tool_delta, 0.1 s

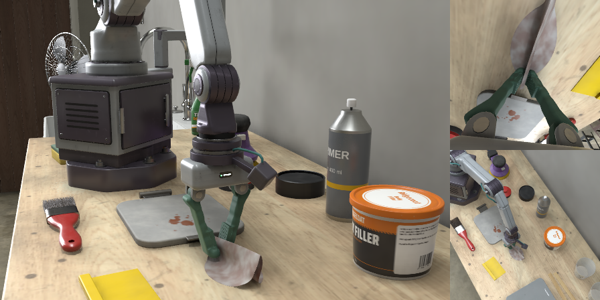R -10 281 660, 0 100 -1, -88 0 -47, 2. Camera 299, 0 22 98, 100 0 0

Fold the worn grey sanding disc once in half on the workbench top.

R500498483506500500503
